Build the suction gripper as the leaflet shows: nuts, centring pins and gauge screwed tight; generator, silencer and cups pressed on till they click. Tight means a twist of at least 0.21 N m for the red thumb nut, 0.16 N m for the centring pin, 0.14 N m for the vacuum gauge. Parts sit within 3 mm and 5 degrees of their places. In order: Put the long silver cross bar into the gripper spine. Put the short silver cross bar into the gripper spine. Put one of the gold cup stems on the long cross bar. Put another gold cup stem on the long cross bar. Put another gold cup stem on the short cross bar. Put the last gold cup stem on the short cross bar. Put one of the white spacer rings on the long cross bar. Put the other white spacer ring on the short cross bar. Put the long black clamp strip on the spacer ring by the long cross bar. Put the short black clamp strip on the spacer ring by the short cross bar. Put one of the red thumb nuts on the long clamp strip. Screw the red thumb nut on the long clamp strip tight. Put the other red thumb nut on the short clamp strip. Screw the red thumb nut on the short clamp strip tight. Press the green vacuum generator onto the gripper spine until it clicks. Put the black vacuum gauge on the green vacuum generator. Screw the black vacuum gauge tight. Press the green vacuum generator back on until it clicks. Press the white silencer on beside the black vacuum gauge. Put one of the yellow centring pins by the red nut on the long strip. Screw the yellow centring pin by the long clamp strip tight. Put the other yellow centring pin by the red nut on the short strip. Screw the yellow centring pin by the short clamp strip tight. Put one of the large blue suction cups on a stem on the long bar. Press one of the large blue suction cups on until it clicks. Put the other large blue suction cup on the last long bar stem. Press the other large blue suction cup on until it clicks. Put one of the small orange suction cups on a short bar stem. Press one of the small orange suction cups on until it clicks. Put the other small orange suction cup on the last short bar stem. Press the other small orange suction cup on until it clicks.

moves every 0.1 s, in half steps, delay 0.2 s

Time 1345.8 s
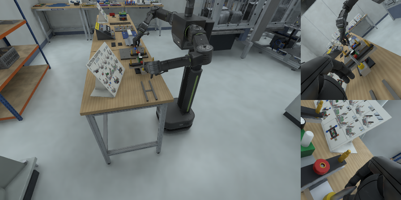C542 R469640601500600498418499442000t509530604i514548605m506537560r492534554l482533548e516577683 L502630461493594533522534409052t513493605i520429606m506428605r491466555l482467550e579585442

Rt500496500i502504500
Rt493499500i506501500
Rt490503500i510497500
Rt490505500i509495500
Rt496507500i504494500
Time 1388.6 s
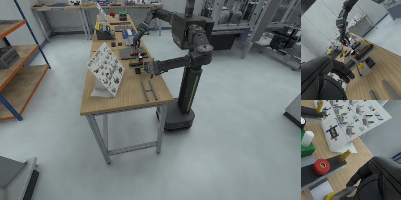C542 R469640601500600498418499442010t513523605i513555605m506537562r492534555l482533550e516577683 L503630461493594533522534409052t513493605i520429606m506428605r491466555l482467550e579585442

hold
hold
hold
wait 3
R499498504497500498500
R496498509494498495500
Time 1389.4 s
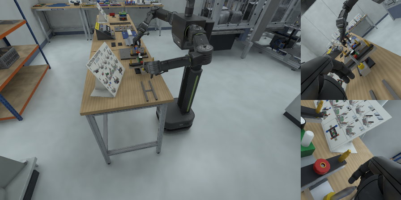C542 R469640601500600498418499442025t513513605i513565605m506537562r492534555l482533550e516577683 L503630461493594533522534409052t513493605i520429606m506428605r491466555l482467550e579585442

R494496515490498490500
R490494520485498486500
R489494522480498483500
R487494520476496482500
R488494519474496481500
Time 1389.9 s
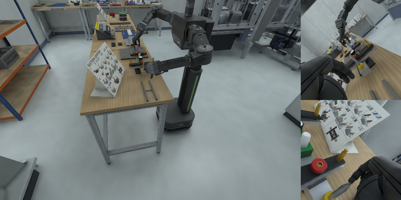C542 R468639603508599490419500441025t513513605i513565605m506537562r492534555l482533550e519577685 L503630461493594533522534409052t513493605i520429606m506428605r491466555l482467550e579585442

R488494516474498481500
R490494513475498484500
R494496511478500486500
R498496509483500490500
R500498507489500492500
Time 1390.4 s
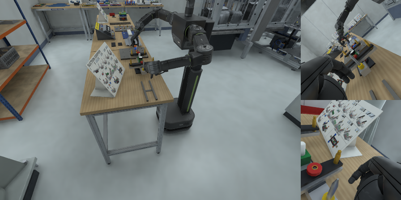C542 R466638606521594473420500439025t513513605i513565605m506537562r492534555l482533550e522579687 L503630461493594533522534409052t513493605i520429606m506428605r491466555l482467550e579585442

R501500506494500495500
R502500501
hold
hold
R502498501t500499500i500501500m500500501
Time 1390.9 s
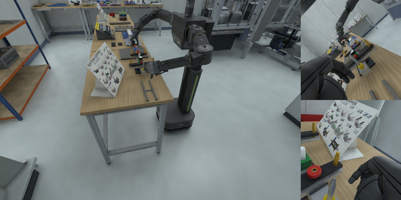C542 R466638606524591468420500440025t513513605i513565605m506537562r492534555l482533550e523580687 L503630461493594533522534409052t513493605i520429606m506428605r491466555l482467550e579585442

Rt500494500i501507501m499500510
Rt500486501i503514501m498510528
Rt500480499i506520499m499535540
Rt500482498i505517498m500547533
Ri504511498m501543516
Rm502525502
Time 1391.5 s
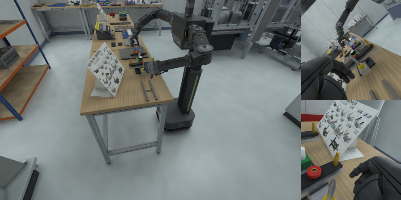C542 R465638606524591468420500440067t513495605i518585605m504564603r492534555l482533550e523580687 L503630461493594533522534409052t513493605i520429606m506428605r491466555l482467550e579585442

Rt500498499m501511499
hold
Rt500509501i500495501m500493500
R503502500t500514501i500489501m500488500
R503504500t500516501i500488501m500488500
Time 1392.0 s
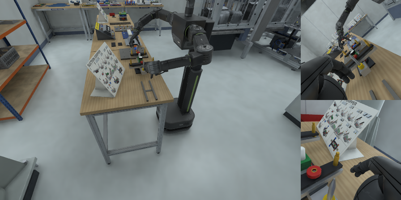C542 R466638606524591468420500440080t513492603i520588605m505588605r492534555l482533550e523580687 L503630461493594533522534409052t513493605i520429606m506428605r491466555l482467550e579585442

R504508498t500513500m500488500
R506510499t500506500i500492499m500488500
R505512496t500507500i500491499m500489500
R505512496t500505500i500490500m500495500
R505512496i500495500m500497500
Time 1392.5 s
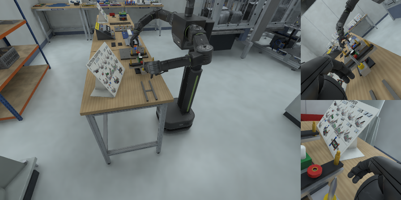C542 R466640606524591468420500440048t513509604i519571605m505568605r492534555l482533550e522580687 L503630461493594533522534409052t513493605i520429606m506428605r491466555l482467550e579585442

R505512496i500499500
R505510496t500499500i500499500m500499500
R505510496t500502500i500498500m500499500
R507512498t500501500i500499500
R508512496t500501500
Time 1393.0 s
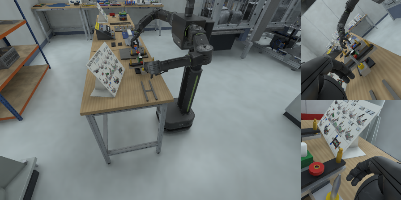C542 R467642605524591468420500440040t513513604i519566605m505565605r492534555l482533550e521580687 L503630461493594533522534409052t513493605i520429606m506428605r491466555l482467550e579585442

R508514496
R506512495500498500500
R505512496
R505512496
R507512498
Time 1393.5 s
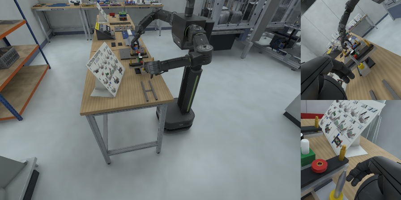C542 R468645604525591468421500439039t513514604i520565605m505565605r492534555l482533550e520581686 L503630461493594533522534409052t513493605i520429606m506428605r491466555l482467550e579585442

R507514498
R505512496
R505512496
R505512496
R505512496
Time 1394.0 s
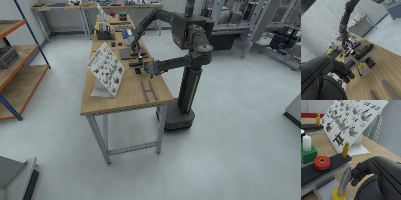C542 R468648603525591468421500439039t513514604i520565605m505565605r492534555l482533550e519581685 L503630461493594533522534409052t513493605i520429606m506428605r491466555l482467550e579585442

R505512496
R505512496
R505512496
R506512495
R506512495
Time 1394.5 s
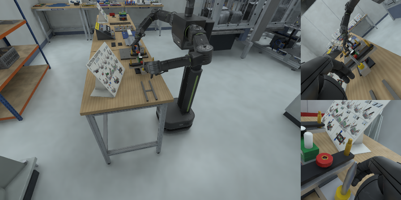C542 R469651602525591468421500439039t513514604i520565605m505565605r492534555l482533550e518582685 L503630461493594533522534409052t513493605i520429606m506428605r491466555l482467550e579585442

R505512496
R507508498
R506506499
hold
hold
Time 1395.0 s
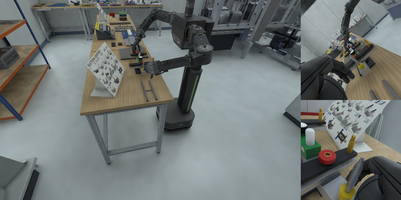C542 R470654601525591468421500439039t513514604i520565605m505565605r492534555l482533550e517582684 L503630461493594533522534409052t513493605i520429606m506428605r491466555l482467550e579585442

hold
Rt500502500i500497500m500497500
Rt500505500i500495500m500495500
Rm500495500
Rt500504500i500495500m500495500
Rt500504500i500495500m500495500
Rt500504500i500495500m500495500
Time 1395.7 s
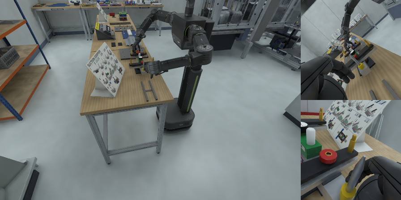C542 R470654601525591468421500439030t513518604i519561605m505560605r492534555l482533550e517583684 L503630461493594533522534409052t513493605i520429606m506428605r491466555l482467550e579585442

Rt500504500i500495500m500499500
Rt500504500i500499500
Rt500501500i500499500m500498500
Rt501511497i499494498m500492497r500500499l500500499
Rt502521493i499488496m500487495r500500498l500500498
Rt503528489i498484495m499484493
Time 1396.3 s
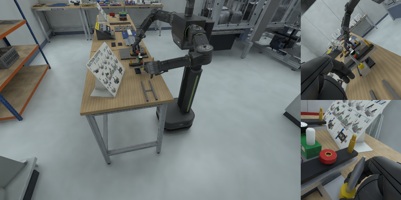C542 R470654601525591468421500439021t513523604i520556605m505557606r492534555l482533550e517582684 L503630461493594533522534409052t513493605i520429606m506428605r491466555l482467550e579585442

Ri498485495r500500497l500500498
Rt503527489i498485495m499484494l500500498
Rm500485494r500500498
Rr500500498l501500498
hold
Rr500500498l500500498
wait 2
R503500500500504500500r500501498l500501498
R503500500500508500500
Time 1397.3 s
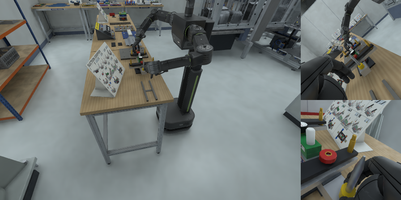C542 R470654601525591468421500439019t513524604i520555605m506556605r492533549l482533545e517583684 L503630461493594533522534409052t513493605i520429606m506428605r491466555l482467550e579585442

R502498501500512500500
R502498501500512500500
R502498501500512500500r499501499l500501499
R502498501500512500500
R502498501500512500500
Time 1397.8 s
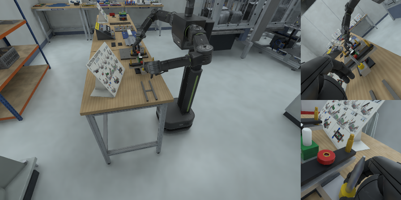C542 R470654601522591466417500445019t513524604i520555605m506556605r492534547l482534543e518583685 L503630461493594533522534409052t513493605i520429606m506428605r491466555l482467550e579585442

R502498501499512502500
R500498503499512502500
R502498504500512500500
R502498504500512500500
R500498503500512500500
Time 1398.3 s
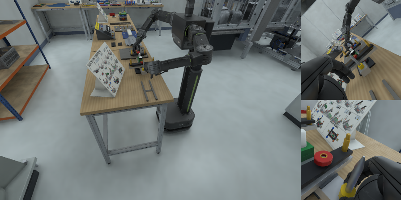C542 R470654601519591464412500453019t513523604i520555605m506556605r491535547l482535542e519583685 L503630461493594533522534409052t513493605i520429606m506428605r491466555l482467550e579585442

R502498504500512500500
R502498504500512500500
R502498504498512499500
R502498504500510500500
R502498504500508500500
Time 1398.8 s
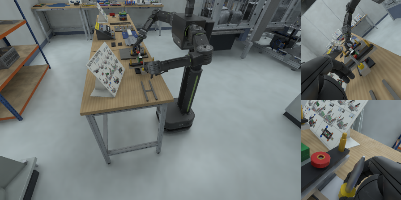C542 R470654601516591463408500460019t513523604i521555605m506556605r491535547l482535542e520584686 L503630461493594533522534409052t513493605i520429606m506428605r491466555l482467550e579585442

hold
hold
hold
R502500504500502500500
R502500504500504500500
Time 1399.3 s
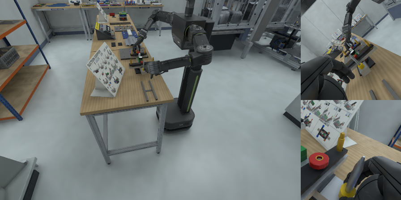C542 R470654601515591462407500464019t513523604i521555605m506556605r491535547l482535542e520585686 L503630461493594533522534409052t513493605i520429606m506428605r491466555l482467550e579585442

R502498504500506500500
R502498504500508500500
R502498504500508500500
R502498504500508500500
hold
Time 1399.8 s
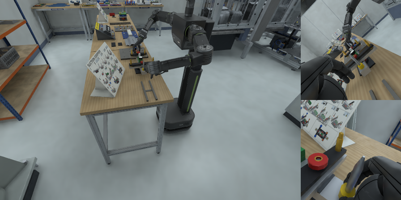C542 R470654601513591462405500468019t513523604i521555605m506556605r491535547l482535542e521585686 L503630461493594533522534409052t513493605i520429606m506428605r491466555l482467550e579585442

hold
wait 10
Rt503528488i497485495r500501500
hold
R502498504500502500500
R502498504500504500500
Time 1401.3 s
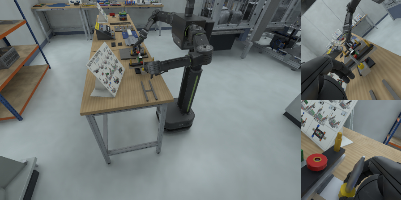C542 R470654601512591461405500470019t513523604i520555605m506556605r491536547l482535542e521586686 L503630461493594533522534409052t513493605i520429606m506428605r491466555l482467550e579585442

R501500506500506500500
R501498506500506500500
R502498507500508500500
R504498505500508500500
R504500505500508500500
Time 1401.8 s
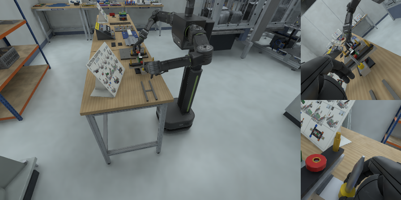C542 R470654601511591461404500474019t514524604i520555605m506556605r491536547l482535542e521586686 L503630461492594533522534409052t513493605i520429606m506428605r491466555l482467550e579585442

hold
hold
R501498506
hold
hold
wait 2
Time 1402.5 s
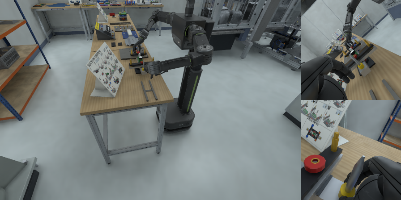C542 R470654601509591461403500477019t514524604i520555605m506556605r491536547l482535542e521586686 L503630461493594533522534409052t513493605i520429606m506428605r491466555l482467550e579585442

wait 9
R501498506500502500500
R501498506500504500500
R502500504500508500500
R502500504500508500500
R502500504500508500500t501528488i498484494m499486495
R502500504500506500500
hold
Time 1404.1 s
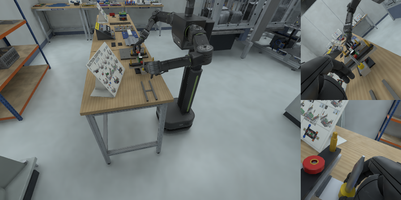C542 R470654601507591460402500481019t514524604i520555605m506556605r491536547l482535542e521587686 L503630461492594533522534409052t513493605i520429606m506428605r491466555l482467550e579585442

hold
R501500506498502499500
hold
hold
hold
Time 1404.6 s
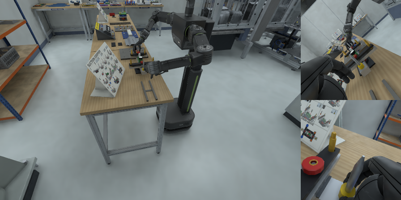C542 R470654601507591459401500484019t513524604i521555605m505556606r491536547l482535542e521587686 L503630461493594533522534409052t513493605i520429606m506428605r491466555l482467550e579585442

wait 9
R499500504502502501500
R501498506500504500500
R502498504500508500500
R502500504501508498500
R502500504501508498500
R502498504500508500500
